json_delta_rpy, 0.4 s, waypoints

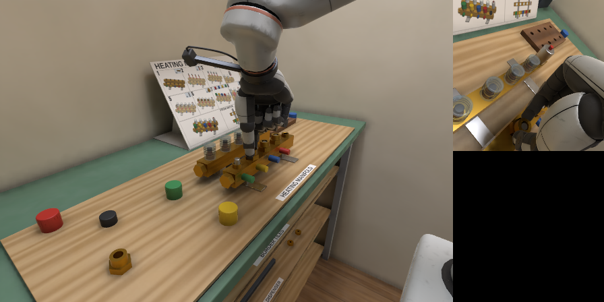R 532 67 92, 1 1 -100, 43 -91 -1, 7, tips 22 47 176, 22 86 178, 10 64 89, -15 61 80, -31 59 72. Base. Camera 209 499 321, 63 -66 -41, -73 -68 -2

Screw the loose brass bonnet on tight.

{"arm": {"position": {"x": 0.4, "y": 0.9, "z": 0.1}, "rotation": {"roll": -0.3, "pitch": 0.5, "yaw": -17.1}, "grip": 0.00, "thumb": {"thumb_x": 2.0, "thumb_y": 18.0, "thumb_z": -5.0}, "index": {"index_x": 3.2, "index_y": -17.9, "index_z": -6.4}, "middle": {"middle_x": -0.1, "middle_y": -0.4, "middle_z": 0.2}, "ring": {"ring_x": -0.4, "ring_y": 0.5, "ring_z": -0.3}, "little": {"little_x": 0.7, "little_y": -0.1, "little_z": 0.0}}, "base": {"forward": 0.0, "left": -0.1, "turn_left": 0.0}}
